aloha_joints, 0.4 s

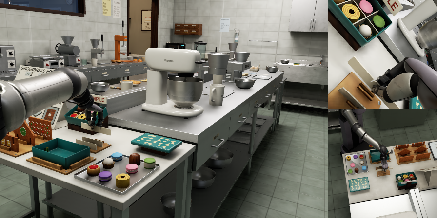R joints 97 20 56 41 86 52 -119, 716 -220 71, 0 0 -100, 87 -50 0, 0, tips 12 32 104, 17 41 105, 3 43 103, -11 42 103. Torso joints 788. Base. Camera -407 -485 441, 97 -2 -25, -1 -100 4
[1.689, 0.346, 0.976, 0.712, 1.497, 0.904, -2.085, 0.00, 0.012, 0.032, 0.104, 0.017, 0.041, 0.105, 0.003, 0.043, 0.103, -0.011, 0.042, 0.103, 0.788, 0.000, 0.000, 0.000]

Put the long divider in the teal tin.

[1.960, 0.550, 0.867, 1.444, 1.255, 1.063, -1.528, 0.00, 0.014, 0.047, 0.099, 0.016, 0.034, 0.102, 0.003, 0.043, 0.103, -0.010, 0.039, 0.101, 0.788, 0.000, 0.000, 0.000]
